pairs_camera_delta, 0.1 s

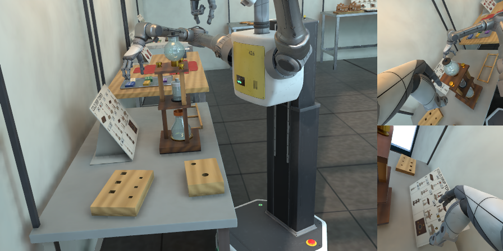R -267 -256 1902, 7 93 35, -64 31 -70, 89, tips 10 -1 133, 26 104 135, 7 104 135, -11 44 71. L 59 -418 1504, 5 92 40, 88 15 -45, 17, tips 15 -27 134, 16 -75 135, 7 -47 80, -11 -44 71. Base. Camera 727, -7 -93 -35

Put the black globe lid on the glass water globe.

R: position x=+0 y=+0 z=+1 rotation rx=+0.1 ry=+0.0 rz=+0.0 grip=+1 thumb thumb_x=+0 thumb_y=+0 thumb_z=+0 index index_x=+0 index_y=+0 index_z=+0 middle middle_x=+0 middle_y=+0 middle_z=+0 ring ring_x=+0 ring_y=+0 ring_z=+0 | L: position x=+1 y=+2 z=-1 rotation rx=-0.4 ry=+0.3 rz=-0.6 grip=-1 thumb thumb_x=+0 thumb_y=+0 thumb_z=+0 index index_x=+0 index_y=+0 index_z=+0 middle middle_x=+0 middle_y=+0 middle_z=+0 ring ring_x=+0 ring_y=+0 ring_z=+0 | base forward=+0 left=+0 turn_left=+0.0
